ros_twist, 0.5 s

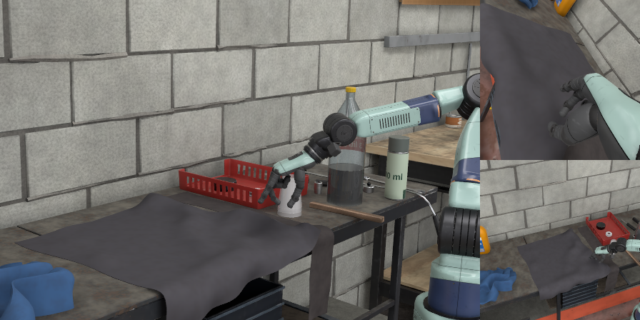R 441 -166 1008, 15 1 -99, 99 1 15, 39, tips 15 27 124, 21 104 125, 4 57 125, -10 40 66, -21 39 59. Camera 687 1647 1524, -7 -97 -22, -100 7 2

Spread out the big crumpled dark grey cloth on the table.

twist: {linear: {x: 0.109, y: -0.017, z: -0.045}, angular: {x: -0.13, y: 0.10, z: 0.12}}
gripper: {position: 0.038}
thumb: {thumb_x: 0.000, thumb_y: 0.000, thumb_z: 0.000}
index: {index_x: 0.000, index_y: 0.000, index_z: 0.000}
middle: {middle_x: 0.000, middle_y: 0.000, middle_z: 0.000}
ring: {ring_x: 0.000, ring_y: 0.000, ring_z: 0.000}
little: {little_x: 0.000, little_y: 0.000, little_z: 0.000}
